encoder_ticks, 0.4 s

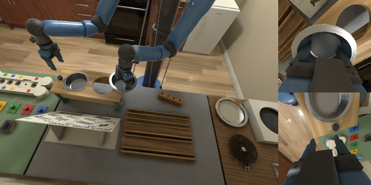R joints 24 31 81 2 -109 -126, 576 -430 229, 6 0 -100, 97 22 6, 64. L joints -28 21 96 1 -111 -1, 507 -17 220, 9 -6 -99, -50 -87 1, 85. Torso joints 845. Base. Camera 867 209 833, -49 -16 -86, -44 90 8
2321,2404,2965,2067,809,610,64,1725,2281,3144,2054,790,2035,85,845,0,0,2048

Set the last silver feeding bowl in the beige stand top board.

2321,2404,2965,2067,809,610,64,1641,2430,2886,2045,857,2041,94,845,0,0,2048
